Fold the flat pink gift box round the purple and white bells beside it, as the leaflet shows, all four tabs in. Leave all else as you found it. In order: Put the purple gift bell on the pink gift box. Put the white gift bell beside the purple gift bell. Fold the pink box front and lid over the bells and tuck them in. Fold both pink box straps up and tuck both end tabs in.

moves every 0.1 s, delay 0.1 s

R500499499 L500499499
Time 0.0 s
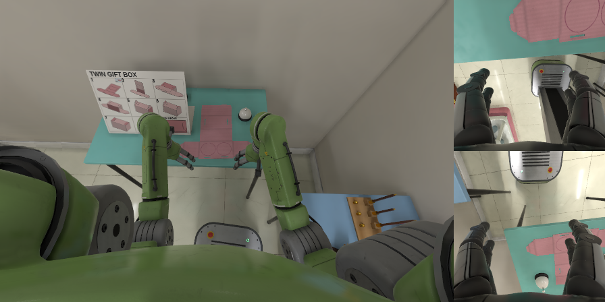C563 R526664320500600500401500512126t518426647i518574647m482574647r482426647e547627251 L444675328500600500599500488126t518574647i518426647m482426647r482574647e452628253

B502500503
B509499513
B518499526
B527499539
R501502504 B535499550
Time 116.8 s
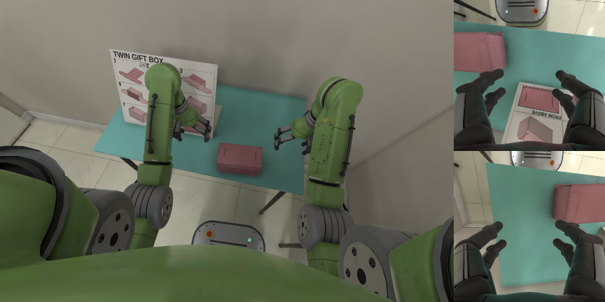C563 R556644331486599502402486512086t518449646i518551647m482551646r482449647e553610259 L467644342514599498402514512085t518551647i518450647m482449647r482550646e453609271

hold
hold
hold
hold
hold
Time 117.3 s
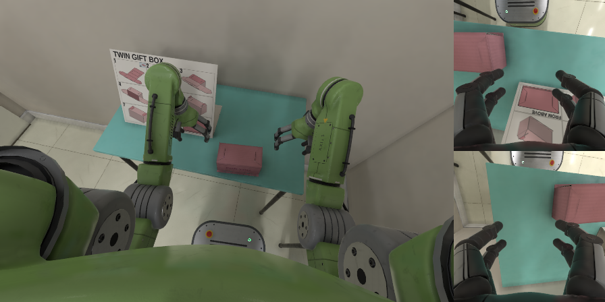C563 R556644331486599502402486512086t518449646i518551647m482551646r482449647e553610259 L467644342514599498402514512085t518551647i518450647m482449647r482550646e453609271

done
